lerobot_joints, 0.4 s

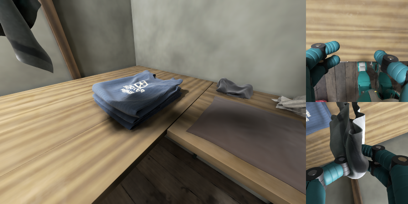R joints 129 49 -71 83 103 -98 -10, 480 -52 1311, 41 7 -91, 22 96 17, 0, tips 0 -5 141, 12 9 145, -12 8 145. L joints 121 72 -80 107 -69 93 -28, 431 189 1192, 21 0 -98, 0 -100 0, 50, tips 0 34 145, 12 -33 147, -12 -33 147. Torso joints 485. Base. Head -46 32. Camera 171 -64 1063, 59 -61 -53, -72 -70 0
{"right_j1.pos": 129.0, "right_j2.pos": 49.1, "right_j3.pos": -70.6, "right_j4.pos": 82.7, "right_j5.pos": 103.0, "right_j6.pos": -97.6, "right_j7.pos": -9.6, "right_grip.pos": 0, "right_thumb_x.pos": 0.0, "right_thumb_y.pos": -5.3, "right_thumb_z.pos": 141.1, "right_index_x.pos": 11.5, "right_index_y.pos": 9.4, "right_index_z.pos": 145.0, "right_middle_x.pos": -11.5, "right_middle_y.pos": 8.1, "right_middle_z.pos": 144.6, "left_j1.pos": 121.1, "left_j2.pos": 71.9, "left_j3.pos": -80.1, "left_j4.pos": 106.6, "left_j5.pos": -68.9, "left_j6.pos": 92.8, "left_j7.pos": -28.3, "left_grip.pos": 40, "left_thumb_x.pos": 0.0, "left_thumb_y.pos": 34.1, "left_thumb_z.pos": 145.4, "left_index_x.pos": 11.5, "left_index_y.pos": -32.9, "left_index_z.pos": 146.6, "left_middle_x.pos": -11.5, "left_middle_y.pos": -33.2, "left_middle_z.pos": 146.7, "t1.pos": 484.7, "forward.pos": 0.0, "left.pos": 0.0, "turn_left.pos": 0.0, "pan.pos": -45.8, "tilt.pos": 31.9}

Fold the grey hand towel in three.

{"right_j1.pos": 129.0, "right_j2.pos": 49.2, "right_j3.pos": -70.5, "right_j4.pos": 82.8, "right_j5.pos": 103.0, "right_j6.pos": -97.5, "right_j7.pos": -9.6, "right_grip.pos": 0, "right_thumb_x.pos": 0.0, "right_thumb_y.pos": 15.6, "right_thumb_z.pos": 128.1, "right_index_x.pos": 11.5, "right_index_y.pos": -12.5, "right_index_z.pos": 133.9, "right_middle_x.pos": -11.5, "right_middle_y.pos": -10.5, "right_middle_z.pos": 135.3, "left_j1.pos": 121.1, "left_j2.pos": 71.8, "left_j3.pos": -80.1, "left_j4.pos": 106.5, "left_j5.pos": -68.9, "left_j6.pos": 92.8, "left_j7.pos": -28.3, "left_grip.pos": 40, "left_thumb_x.pos": 0.0, "left_thumb_y.pos": 33.8, "left_thumb_z.pos": 145.4, "left_index_x.pos": 11.5, "left_index_y.pos": -32.6, "left_index_z.pos": 146.5, "left_middle_x.pos": -11.5, "left_middle_y.pos": -33.3, "left_middle_z.pos": 146.6, "t1.pos": 484.8, "forward.pos": 5.8, "left.pos": 7.9, "turn_left.pos": 3.6, "pan.pos": -45.8, "tilt.pos": 31.9}
